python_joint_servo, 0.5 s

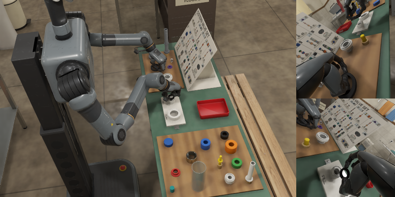R joints 17 12 -55 97 0 -65 35, 485 74 57, 0 -1 -100, 87 48 -1, 15, tips 17 24 108, 26 67 109, 6 44 65, -13 42 57. L joints -9 41 -4 97 65 -56 -45, 464 375 -1, 0 0 -100, -75 66 0, 0, tips 17 -35 107, 24 -53 109, 6 -44 66, -13 -40 59. Torso joints 778. Base. Camera 282 -1166 1310, 4 71 -70, 99 -14 -8
right.servo_j([0.300, 0.206, -0.962, 1.691, -0.003, -1.140, 0.615])
right.gripper.move(0.015)
right.move_thumb(0.017, 0.024, 0.108)
right.move_index(0.026, 0.067, 0.109)
right.move_middle(0.006, 0.044, 0.065)
right.move_ring(-0.013, 0.042, 0.057)
left.servo_j([-0.152, 0.718, -0.066, 1.702, 1.140, -0.983, -0.783])
left.gripper.move(0.000)
left.move_thumb(0.017, -0.035, 0.107)
left.move_index(0.024, -0.053, 0.109)
left.move_middle(0.006, -0.044, 0.066)
left.move_ring(-0.013, -0.040, 0.059)
torso.move(0.778)
base.move(0.000, 0.000, 0.000)

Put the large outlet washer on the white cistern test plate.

right.servo_j([0.366, 0.208, -1.028, 1.621, 0.013, -1.096, 0.703])
right.gripper.move(0.000)
right.move_thumb(0.018, 0.027, 0.107)
right.move_index(0.026, 0.061, 0.107)
left.servo_j([-0.152, 0.719, -0.066, 1.701, 1.141, -0.983, -0.784])
left.move_thumb(0.018, -0.038, 0.106)
left.move_index(0.025, -0.049, 0.106)
left.move_middle(0.006, -0.045, 0.064)
left.move_ring(-0.013, -0.042, 0.057)
